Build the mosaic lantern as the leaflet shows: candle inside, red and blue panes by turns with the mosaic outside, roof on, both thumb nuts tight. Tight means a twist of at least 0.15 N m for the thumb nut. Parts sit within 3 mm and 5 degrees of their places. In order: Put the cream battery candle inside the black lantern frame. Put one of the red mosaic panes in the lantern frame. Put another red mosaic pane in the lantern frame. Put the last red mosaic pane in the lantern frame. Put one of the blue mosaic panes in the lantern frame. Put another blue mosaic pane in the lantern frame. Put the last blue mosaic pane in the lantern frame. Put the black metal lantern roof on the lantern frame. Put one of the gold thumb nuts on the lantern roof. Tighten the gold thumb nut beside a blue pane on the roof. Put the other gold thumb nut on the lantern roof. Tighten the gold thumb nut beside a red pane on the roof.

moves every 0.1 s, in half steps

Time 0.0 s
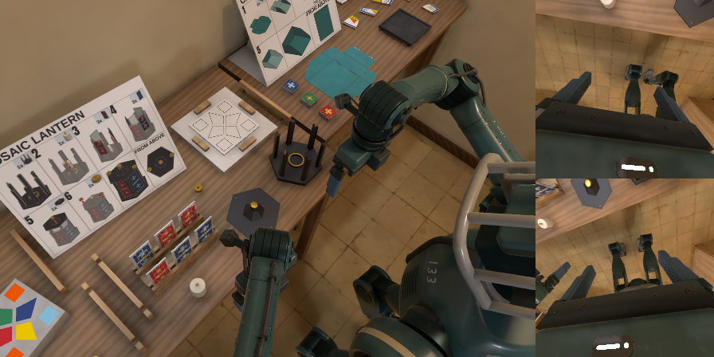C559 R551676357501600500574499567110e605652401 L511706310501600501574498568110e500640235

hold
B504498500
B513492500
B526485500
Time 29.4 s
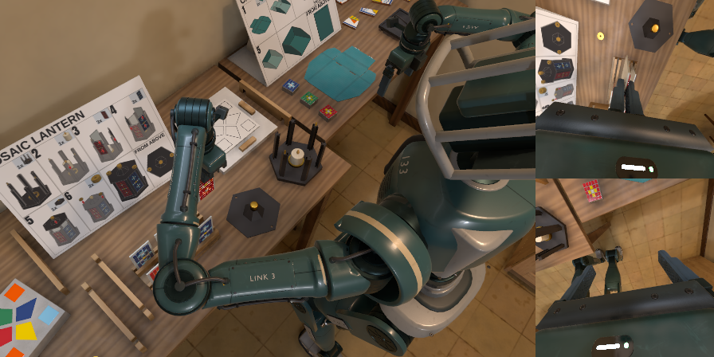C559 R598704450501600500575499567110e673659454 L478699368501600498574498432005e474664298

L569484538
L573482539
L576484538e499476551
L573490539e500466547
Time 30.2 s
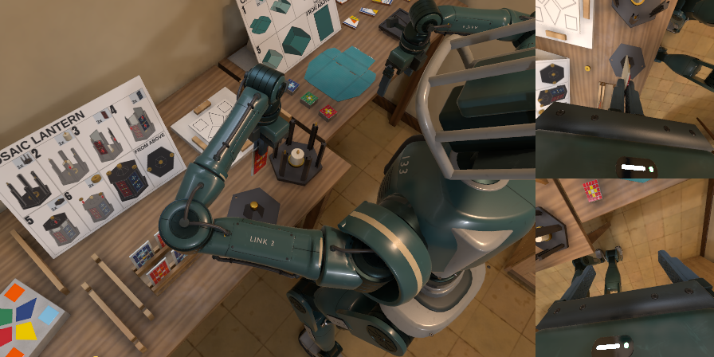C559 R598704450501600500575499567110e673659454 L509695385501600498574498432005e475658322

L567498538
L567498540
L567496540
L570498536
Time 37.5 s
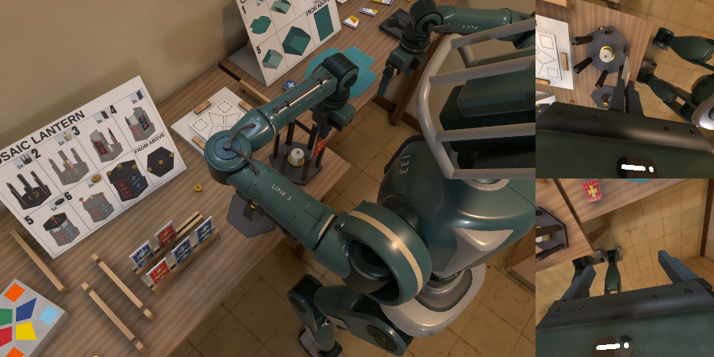C559 R598704450501600500575499567110e673659454 L547706405502600499574498432005e490661357

L500512500
L500508500
L500504500
hold
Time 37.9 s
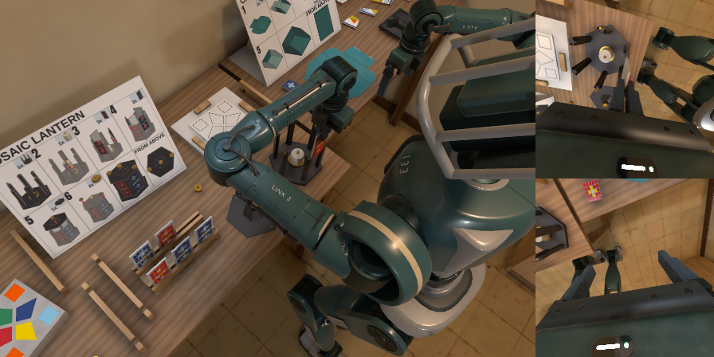C559 R598704450501600500575499567110e673659454 L547708405502600499573498432005e490662357

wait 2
L500500500
L500502500
L500506502
L500508502
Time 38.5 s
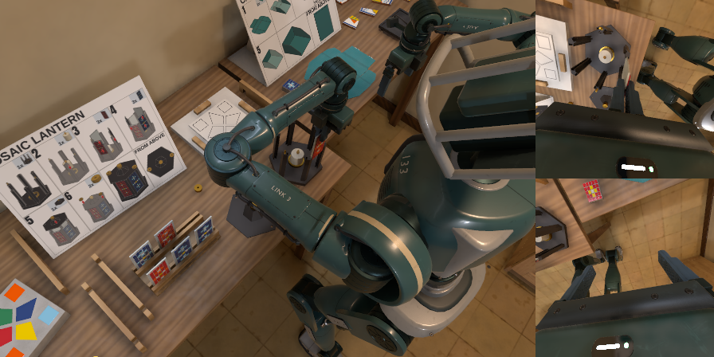C559 R598704450501600500575499567110e673659454 L547709405502600499573498432005e490662357

L500510500
L500510502
L500510502
L500510502
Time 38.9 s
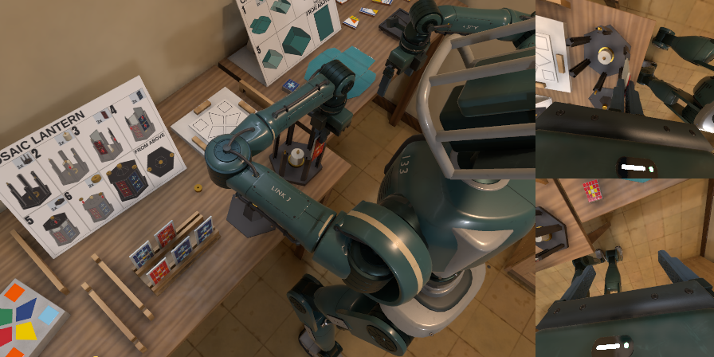C559 R598704450501600500575499567110e673659454 L547711405502600498573497432005e490663357

L500512500502500502500
L500512500
L500510500
L500510500500500500500
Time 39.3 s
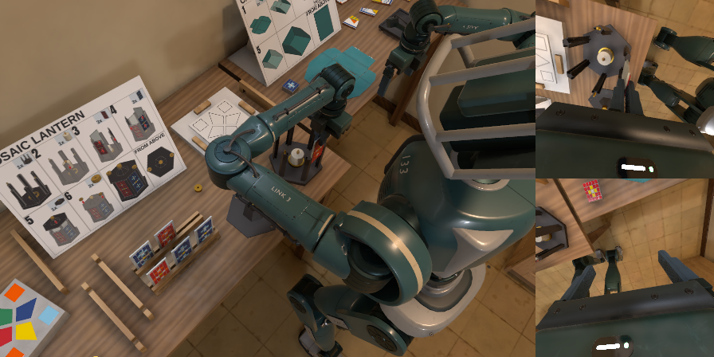C559 R598704450501600500575499567110e673659454 L547714405501600499574498432005e490665357

L500512500
L500512498
L500510498
L500510500
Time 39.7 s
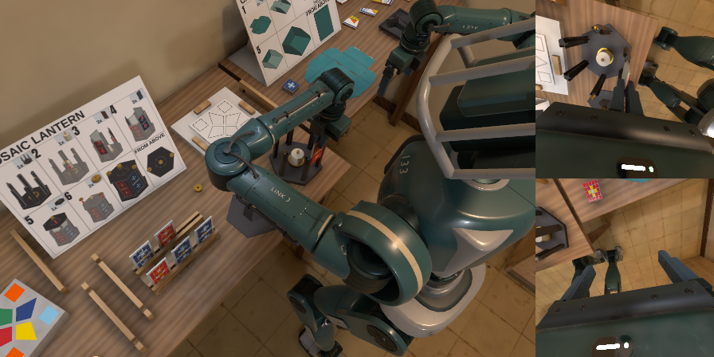C559 R598704450501600500575499567110e673659454 L547717405501600499574498432005e490666357

L500510502
L500510502
L500508500
L498508500
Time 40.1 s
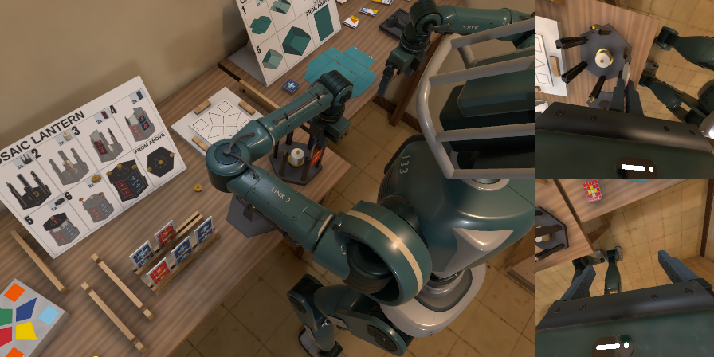C559 R598704450501600500575499567110e673659454 L547719405501600499574498432005e490667357

L498510500
L498512500
L500512502
L500512502
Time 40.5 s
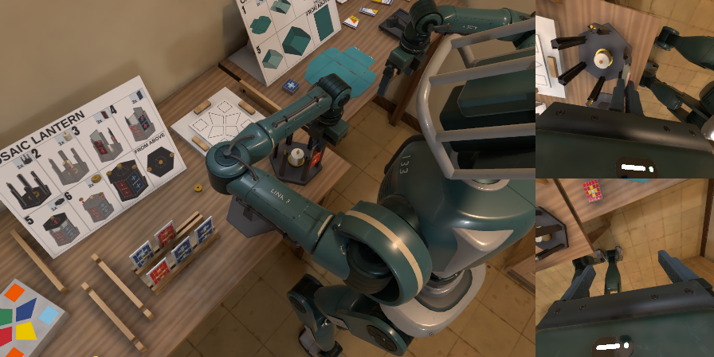C559 R598704450501600500575499567110e673659454 L547721405502600498574498432005e490669357

L500512500
L498510500
L500510500
L500510500
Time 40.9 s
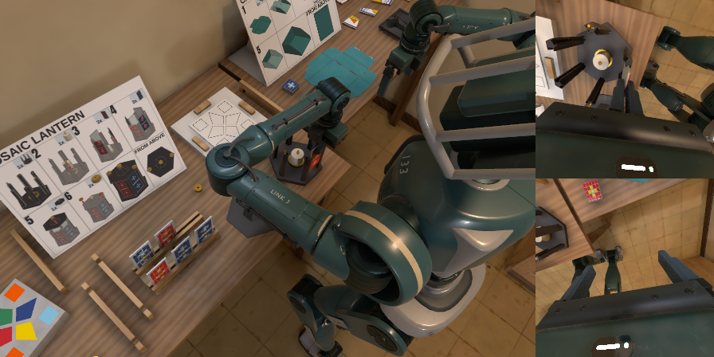C559 R598704450501600500575499567110e673659454 L547724405501600499574498432005e490670356

L500510500
L500510498
L500510498
L500510500
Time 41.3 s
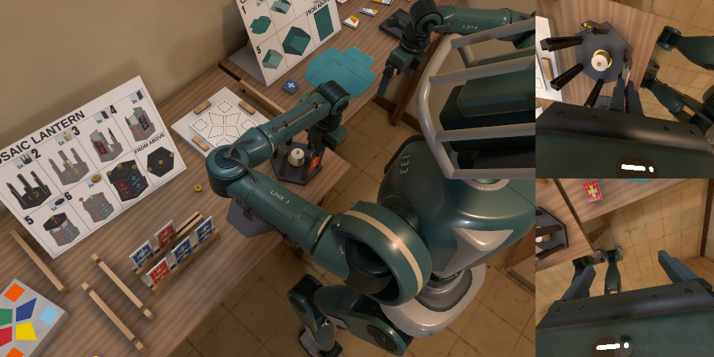C559 R598704450501600500575499567110e673659454 L547726405501600499574498432005e490671356

L500508502
L502508502
L500510500
L500510500
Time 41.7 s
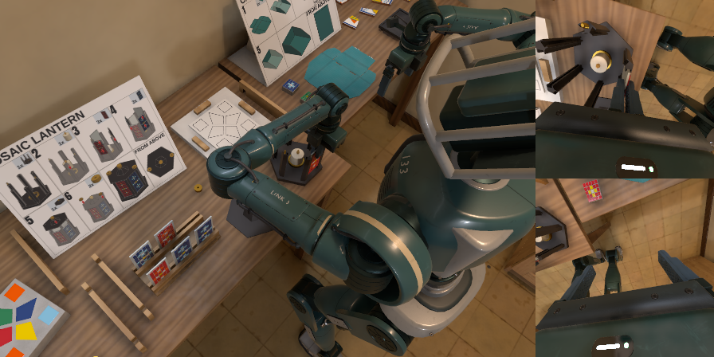C559 R598704450501600500575499567110e673659454 L547728405501600499574498432005e491673356

L498510500
L498512500
L498512498
L500510498
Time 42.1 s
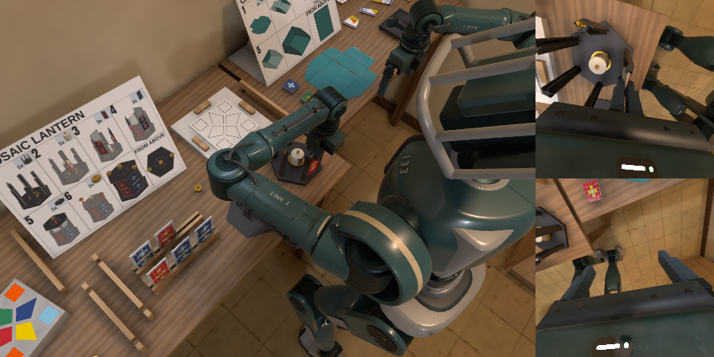C559 R598704450501600500575499567110e673659454 L547731405501600499574498432005e490674356

L498508498
L498508498
L498506498
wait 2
L498500500
hold
